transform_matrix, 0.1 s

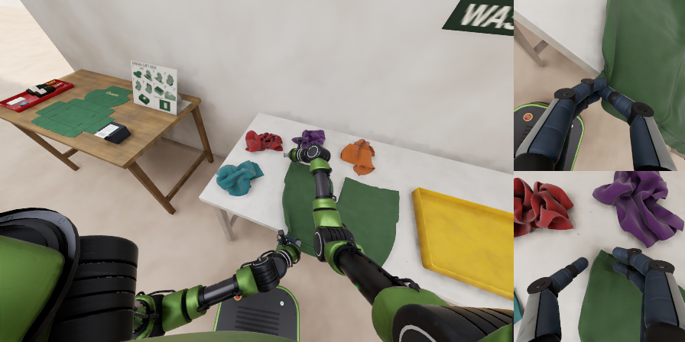R 781 -105 87, 66 -3 -75, 3 -100 7, 35, tips 0 -25 143, 12 27 145, -12 27 145. L 350 -87 28, 64 -9 -77, 21 -94 28, 0, tips 0 7 145, 12 1 146, -12 -5 146. Base. Head 8 52. Camera 108 11 790, 61 9 -79, 14 -99 0
right matrix: 0.748 0.033 0.663 0.781 0.070 -0.997 -0.029 -0.105 0.661 0.068 -0.748 0.087; gripper: 0.035; thumb: 0.000 -0.025 0.143; index: 0.012 0.027 0.145; middle: -0.012 0.027 0.145
left matrix: 0.743 0.211 0.636 0.350 0.340 -0.937 -0.086 -0.087 0.577 0.280 -0.767 0.028; gripper: 0.000; thumb: 0.000 0.007 0.145; index: 0.012 0.001 0.146; middle: -0.012 -0.005 0.146
base: 0.000 0.000 0.000
head: 0.140 0.907

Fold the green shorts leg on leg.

right matrix: 0.744 0.027 0.667 0.782 0.066 -0.997 -0.033 -0.105 0.664 0.069 -0.744 0.087; gripper: 0.049; thumb: 0.000 -0.034 0.145; index: 0.012 0.033 0.147; middle: -0.012 0.033 0.146
left matrix: 0.743 0.210 0.636 0.350 0.340 -0.937 -0.087 -0.087 0.577 0.280 -0.767 0.028; thumb: 0.000 -0.007 0.138; index: 0.012 0.012 0.141; middle: -0.012 0.007 0.141
